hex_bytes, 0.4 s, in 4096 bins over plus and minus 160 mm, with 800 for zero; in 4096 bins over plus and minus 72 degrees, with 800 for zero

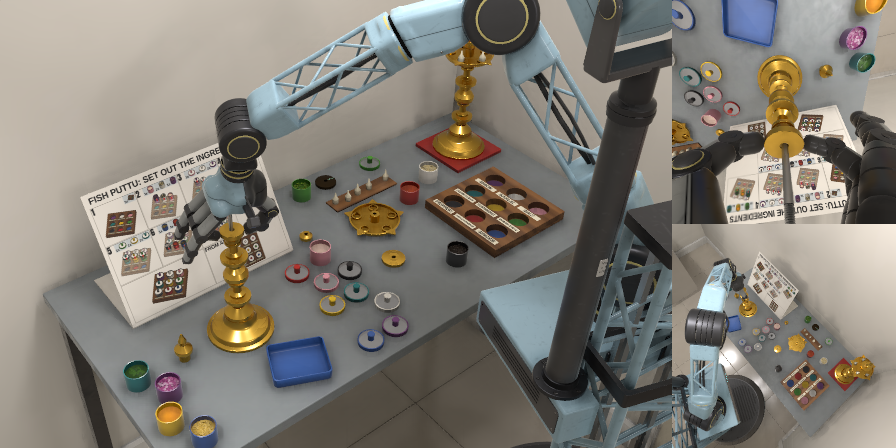R -198 1023 1236, -14 97 18, -92 -6 -39, 45, tips 0 -36 158, 30 95 176, 0 33 161, -30 95 176. Base. Camera 1284, 0 63 78, 100 0 0

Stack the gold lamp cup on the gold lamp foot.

8008008008008008009918007998818008F87718008928828008F8771800800800
